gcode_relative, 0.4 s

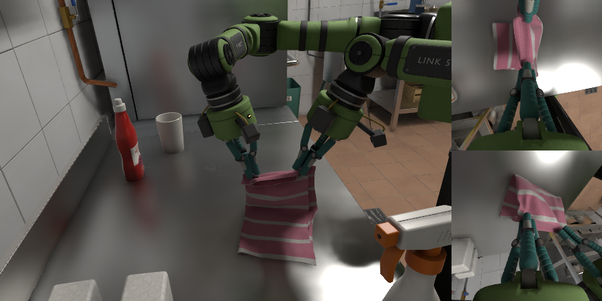R 434 -349 129, -13 24 -96, -99 -4 13, 5. L 383 -265 141, 23 -37 -90, -51 -83 21, 5. Camera 887 3 476, -65 -60 -46, -65 76 -7

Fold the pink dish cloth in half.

T1 G91 G1 X39.9 Y24.1 Z-47.7 A0.0 B0.0 C0.0 S4.1
T2 G91 G1 X41.7 Y24.7 Z-51.9 A0.6 B0.4 C0.0 S0.0
